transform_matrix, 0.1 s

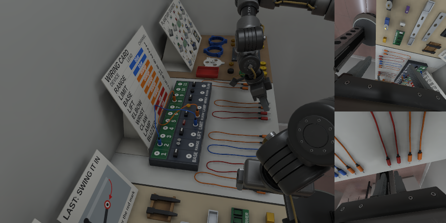R 337 -120 72, -41 0 -91, 1 -100 0, 22. L 379 392 244, 0 -42 -91, 100 0 0, 100. Base. Camera 469 762 739, 23 -75 -63, -97 -23 -8
right matrix: 0.910 0.014 -0.415 0.337 0.014 -1.000 -0.002 -0.120 -0.415 -0.004 -0.910 0.072; gripper: 0.022
left matrix: -0.002 1.000 0.001 0.379 0.906 0.002 -0.422 0.392 -0.422 0.000 -0.906 0.244; gripper: 0.100
base: 0.000 0.000 0.000

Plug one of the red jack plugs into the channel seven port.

right matrix: 0.902 0.009 -0.431 0.338 0.010 -1.000 -0.002 -0.120 -0.431 -0.003 -0.902 0.069
left matrix: -0.002 1.000 0.000 0.379 0.906 0.002 -0.422 0.392 -0.422 0.000 -0.906 0.244
